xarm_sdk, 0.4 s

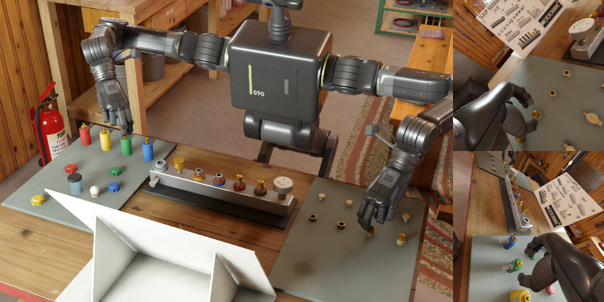R 435 -328 99, 0 1 -100, 65 76 1, 43, tips 15 18 124, 24 75 125, 6 75 125, -10 40 66, -22 39 59. L 514 386 57, 0 0 -100, -93 38 0, 30, tips 15 -24 124, 24 -69 125, 6 -69 125, -10 -40 66, -21 -39 60. Base. Camera 1540 442 896, -77 -32 -56, -38 92 0
right.set_servo_cartesian([435.3, -327.5, 99.0, 179.7, -0.2, 139.7])
right.set_gripper_position(378)
right.move_thumb(15.0, 17.6, 123.8)
right.move_index(23.6, 75.2, 125.0)
right.move_middle(5.8, 75.5, 125.1)
right.move_ring(-9.9, 40.4, 66.1)
right.move_little(-21.5, 38.8, 59.4)
left.set_servo_cartesian([514.0, 385.9, 56.5, -180.0, 0.1, -112.3])
left.set_gripper_position(266)
left.move_thumb(15.1, -24.3, 123.8)
left.move_index(24.2, -69.1, 125.3)
left.move_middle(6.4, -69.4, 125.1)
left.move_ring(-9.7, -40.5, 65.9)
left.move_little(-21.4, -39.4, 59.7)
base.move(0.0, 0.0, 0.0)

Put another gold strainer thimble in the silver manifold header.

right.set_servo_cartesian([435.2, -327.5, 99.0, 179.7, -0.2, 139.7])
right.move_thumb(15.3, 17.0, 123.8)
right.move_index(23.5, 75.3, 125.0)
right.move_middle(5.8, 75.4, 125.2)
right.move_little(-21.3, 38.7, 59.4)
left.set_servo_cartesian([514.7, 385.7, 49.4, -180.0, 0.2, -112.3])
left.set_gripper_position(269)
left.move_thumb(15.2, -23.9, 123.9)
left.move_middle(6.6, -70.0, 125.3)
left.move_ring(-9.7, -40.5, 65.6)
left.move_little(-21.0, -39.4, 59.4)
